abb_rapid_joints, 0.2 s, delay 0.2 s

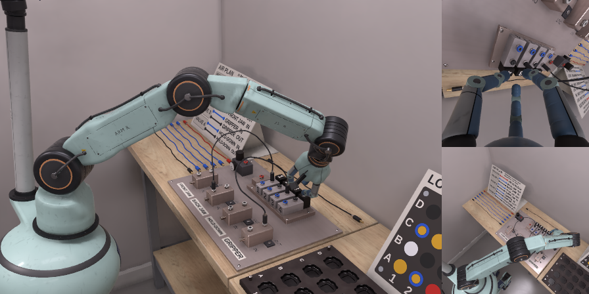R joints 40 47 61 37 79 -124, 531 -285 108, 20 49 -85, 24 81 53, 25, tips 0 -20 147, 19 11 152, -16 11 151. Torso joints 255. Camera -279 -1015 755, 53 73 -44, 81 -59 -2
MoveAbsJ [39.6,47.1,60.6,36.8,79.3,-123.9], vmax, fine, tool0;
g_MoveTo 25.4;
Set_thumb [0.0,-19.6,146.7];
Set_index [19.5,11.4,151.8];
Set_middle [-16.4,11.4,150.7];
Set_torso [255.0];

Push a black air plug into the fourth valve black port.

MoveAbsJ [41.3,49.1,63.2,45.1,80.9,-128.1], vmax, fine, tool0;
Set_index [19.4,11.5,151.8];
Set_middle [-16.1,11.0,150.6];
